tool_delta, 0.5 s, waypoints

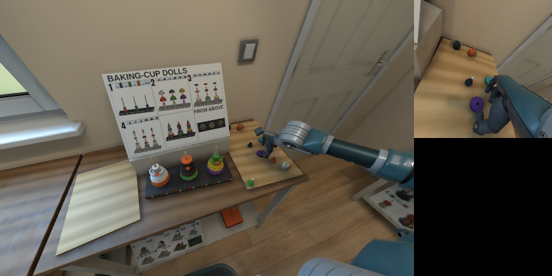R 258 482 428, -10 99 2, 19 0 98, 29, tips 16 16 107, 16 77 108, 6 43 74, -10 40 66, -22 39 60. Base. Head -14 43. Camera 1281, 0 68 73, 100 0 0

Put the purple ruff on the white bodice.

R494500535500500500499t499499500i500500500m500500500r500501499l500500500 B500500500
